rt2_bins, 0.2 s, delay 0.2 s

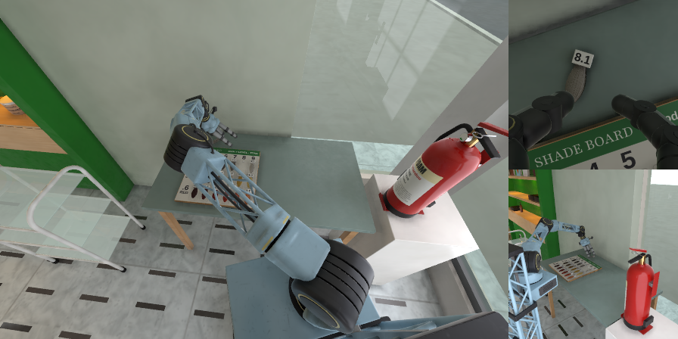R 979 199 80, 25 -23 -94, -66 -75 1, 40, tips 0 -33 176, 30 124 157, 0 30 178, -30 124 157. Camera 14 187 917, 61 -14 -78, -23 -97 0

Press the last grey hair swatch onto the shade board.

0 133 128 125 125 125 125 188 128 128 128 128 128 128 128 128 128 128 128 128
